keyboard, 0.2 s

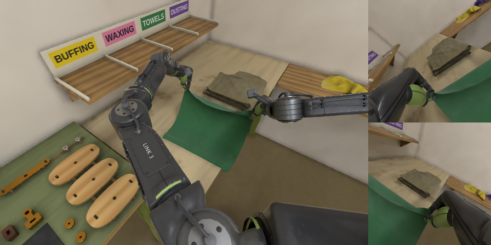R 270 505 510, -23 94 23, 40 -13 91, 0, tips 15 39 126, 17 51 125, 6 45 63, -10 43 56, -22 42 51. L 16 504 694, 12 99 8, -58 13 -80, 0, tips 14 -38 125, 17 -49 125, 6 -45 63, -10 -43 56, -22 -42 51. Base. Camera 664, 0 73 68, 100 0 0

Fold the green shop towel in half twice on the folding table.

R> d5 f5 w7 i1 L> d5 f5 w7
